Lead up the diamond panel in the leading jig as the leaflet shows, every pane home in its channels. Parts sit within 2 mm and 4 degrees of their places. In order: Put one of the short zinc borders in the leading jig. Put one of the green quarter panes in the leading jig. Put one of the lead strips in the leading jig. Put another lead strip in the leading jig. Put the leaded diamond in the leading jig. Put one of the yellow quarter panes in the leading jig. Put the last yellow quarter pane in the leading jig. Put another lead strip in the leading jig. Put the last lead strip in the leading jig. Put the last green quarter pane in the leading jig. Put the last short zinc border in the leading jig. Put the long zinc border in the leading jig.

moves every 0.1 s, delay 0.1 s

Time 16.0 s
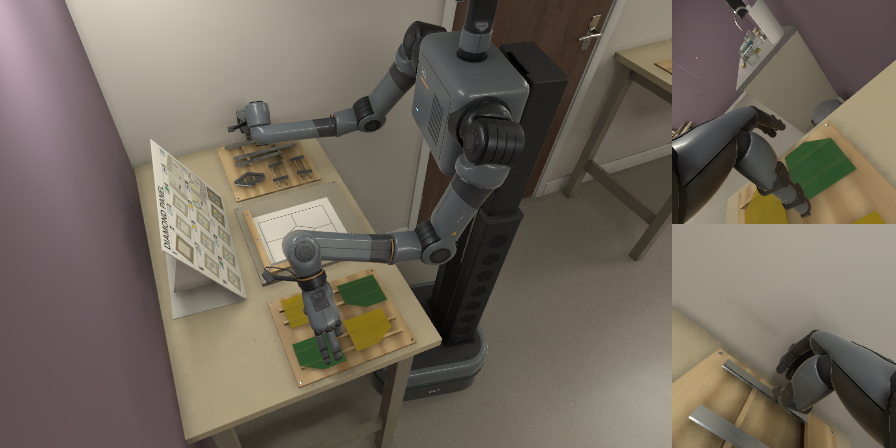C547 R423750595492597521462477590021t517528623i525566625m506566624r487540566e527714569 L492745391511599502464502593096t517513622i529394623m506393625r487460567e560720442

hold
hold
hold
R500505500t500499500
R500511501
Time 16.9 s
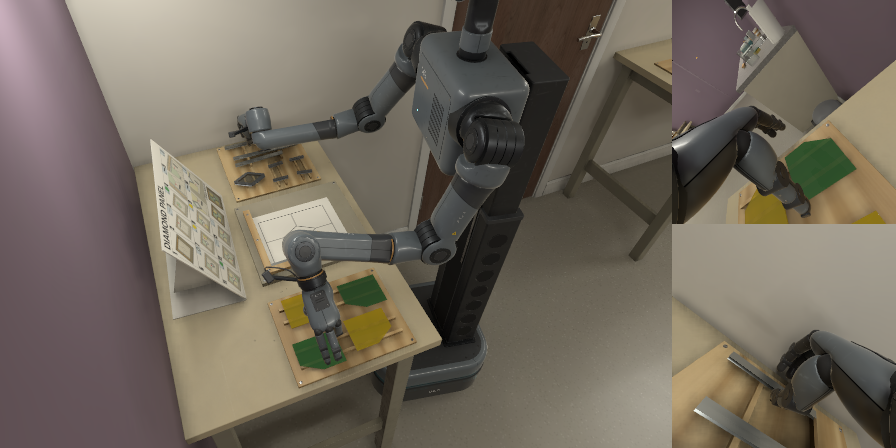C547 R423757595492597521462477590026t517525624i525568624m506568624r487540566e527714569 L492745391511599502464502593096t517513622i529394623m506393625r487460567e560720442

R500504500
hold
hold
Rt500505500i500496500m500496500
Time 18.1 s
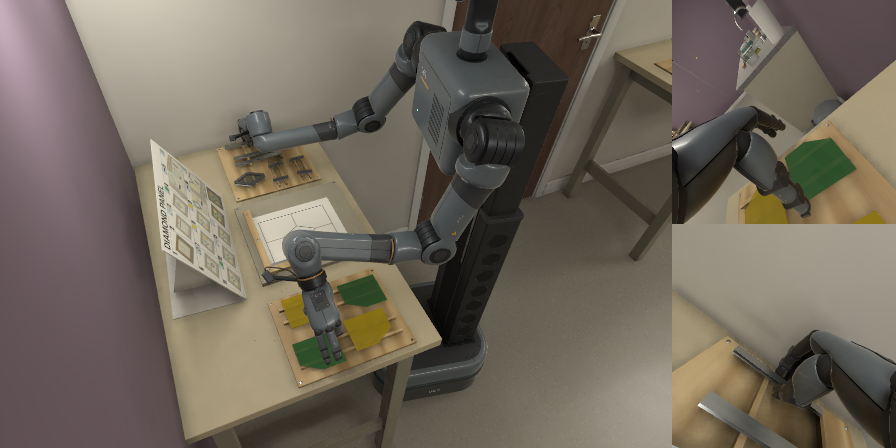C547 R423759595492597521462477590009t517533624i525560625m506559625r487540566e527714569 L492745391511599502464502593096t517513622i529394623m506393625r487460567e560720442

Rt501508497i500497498m500497498r500500499
Rt502516494i500494497m500494496r500500497
Rt502521491i499491496m500491495
Rt502520493r500500497
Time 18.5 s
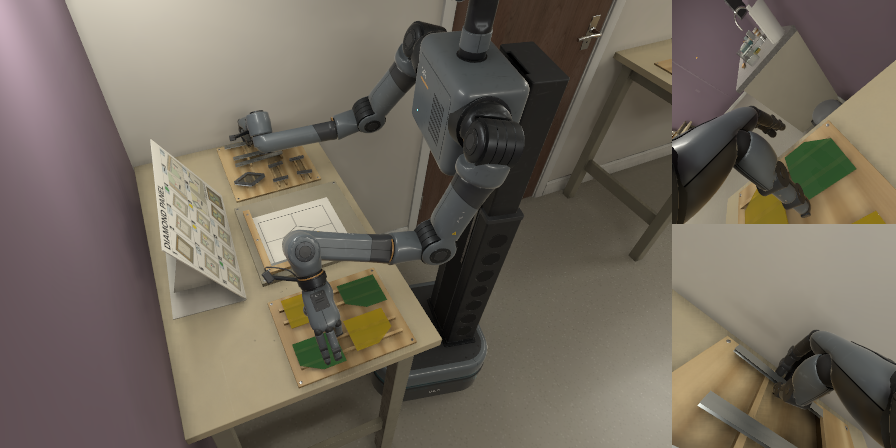C547 R423759595492597521462477590006t517536623i525559624m506558624r487540564e527714569 L492745391511599502464502593096t517513622i529394623m506393625r487460567e560720442

R500499500t502518493i499490497r500500497
R500497499
R500494499r500500497
R501489495500499501500
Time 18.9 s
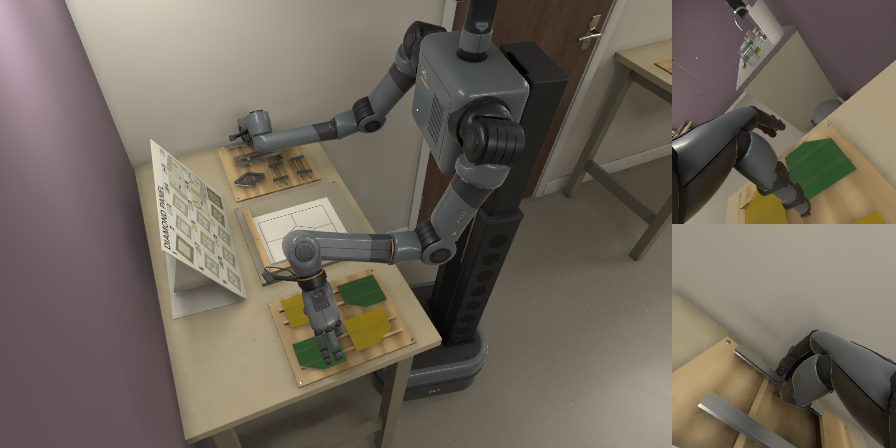C547 R422758595492597521462477590006t517536623i525559624m506558624r487540561e527714569 L492745391511599502464502593096t517513622i529394623m506393625r487460567e560720442

R503482489500496501500r500500497
R507478478500491500500
R511479465500486500500
R516485455500482500500r500501499e524510499
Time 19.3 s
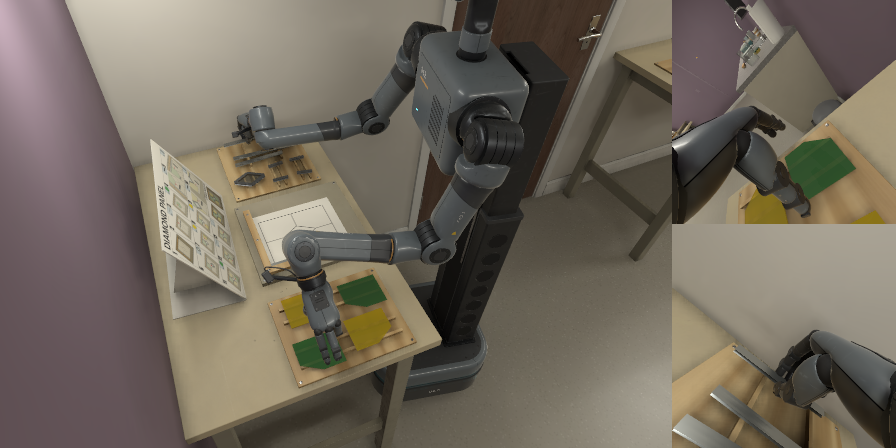C547 R425750585488597520451477584006t517536623i525559624m506558624r487540558e532717568 L492745391511599502464502593096t517513622i529394623m506393625r487460567e560720442

R518491450500480500500e525510502
R518495447500479499500e523508506
R518499445500478499500r500501499e519505510
R517500445500477500500e517503508
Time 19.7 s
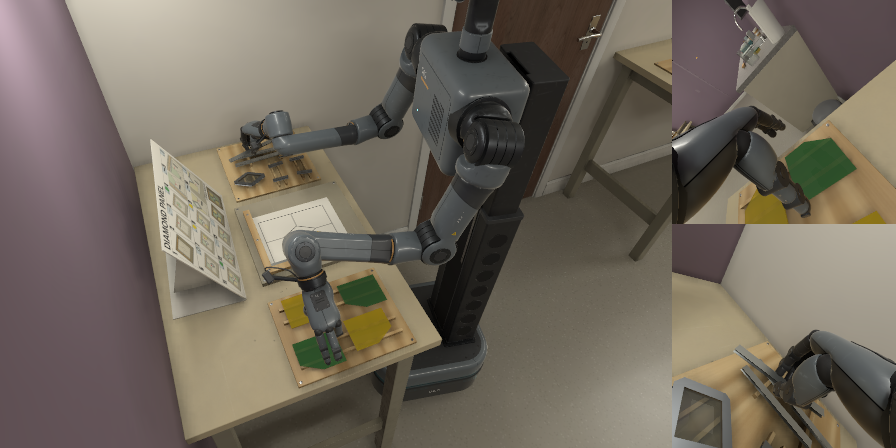C547 R432747563483597516428477565006t517536623i525559624m506558624r487541557e542720570 L492745391511599502464502593096t517513622i529394623m506393625r487460567e560720442

R517501444499477500500e516503504
R517500444499478500500e513503500
R517499444500478499500e509502500
R517499445500477499500
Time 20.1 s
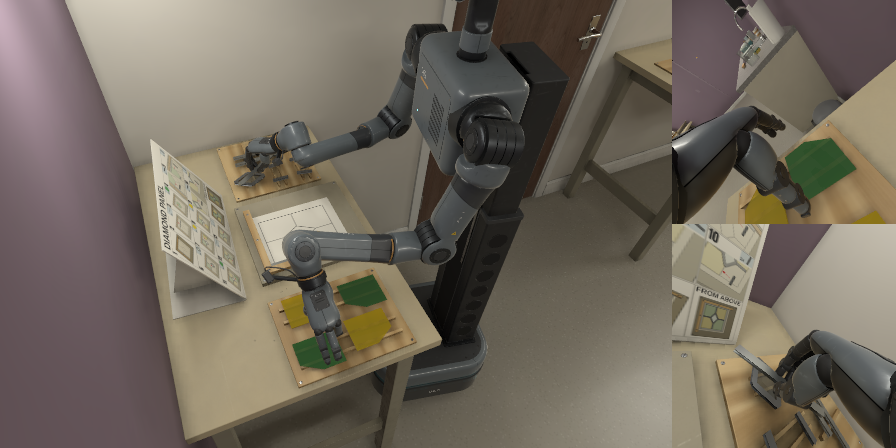C547 R439747538479597509410477538006t517536623i525559624m506558624r487542557e548721571 L492745391511599502464502593096t517513622i529394623m506393625r487460567e560720442

R518500445499477500500
R518501445499478500500
R517502445499478500500
R516501445500477500500e494499498
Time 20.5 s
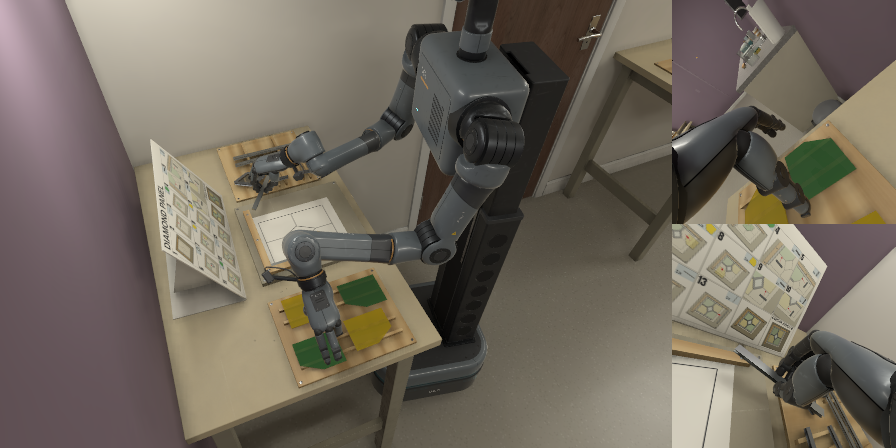C547 R447747514477597502403477506006t517536623i525559624m506558624r487542557e549722569 L492745391511599502464502593096t517513622i529394623m506393625r487460567e560720442

R517501446500477500500e490498498
R515502449500479500500e489498496
R513505454499481499500
R510509462499484499500
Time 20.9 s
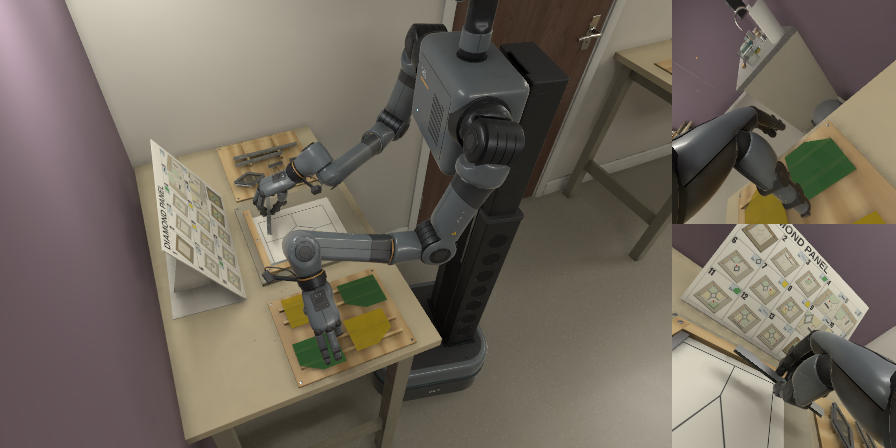C547 R453748492478597495406477476006t517536623i525559624m506558624r487542557e545721567 L492745391511599502464502593096t517513622i529394623m506393625r487460567e560720442

R508513471499488500500
R505513480499492500500
R503510488500495500500
R502505494500497500500
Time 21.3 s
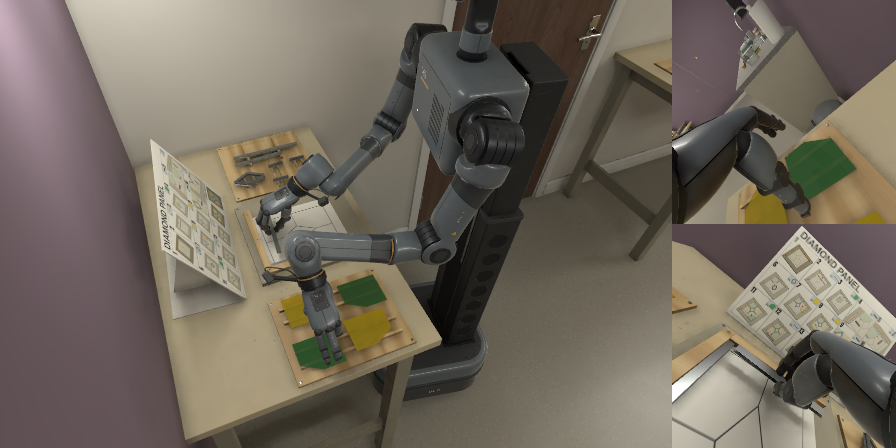C547 R455753482479597492410477463006t517536623i525559624m506558624r487542557e543721565 L492745391511599502464502593096t517513622i529394623m506393625r487460567e560720442

R501502498
hold
hold
R499503500499498500500
R500506501500497500500
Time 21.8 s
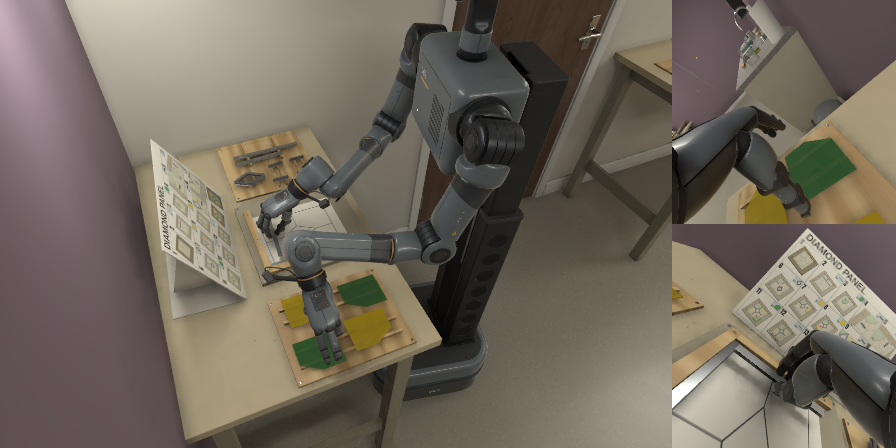C547 R456754482479597491410477462006t517536623i525559624m506558624r487542557e543721566 L492745391511599502464502593096t517513622i529394623m506393625r487460567e560720442

R500508501500497500500
R500508500500497500500
R500505501500498500500
hold
